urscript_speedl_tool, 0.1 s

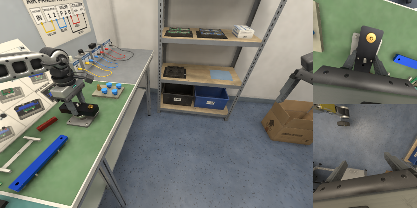R 360 231 237, 0 100 0, -27 0 96, 110. L -320 376 420, 0 100 0, -16 0 -99, 48. Base. Head -2 40. Camera 437, 0 65 76, 100 0 0

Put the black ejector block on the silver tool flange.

speedl(in_tool([0.000, 0.000, 0.000, 0.00, 0.00, 0.00]), a=5) # right
rq_move(0) # right
speedl(in_tool([-0.001, -0.004, 0.018, 0.00, 0.00, 0.00]), a=5) # left
rq_move(168) # left
set_base([0.000, 0.000, 0.00])
set_head([0.00, 0.00])
